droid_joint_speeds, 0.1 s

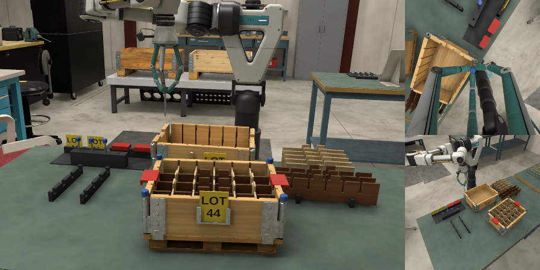R joints 118 80 -106 135 -80 95 54, 295 -278 255, 1 -1 -100, -100 0 -1, 11, tips 0 -11 198, 11 6 199, -10 6 199. Torso joints 448. Base. Camera 1520 -5 507, -94 -11 -31, -13 99 2

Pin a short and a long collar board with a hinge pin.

[0.02, -0.03, -0.01, 0.04, 0.02, -0.02, 0.07, 1.00, 0.000, 0.000, 0.000, 0.000, 0.000, 0.000, -0.010, 0.007, 0.000, -0.001, 0.000, 0.000, 0.00]
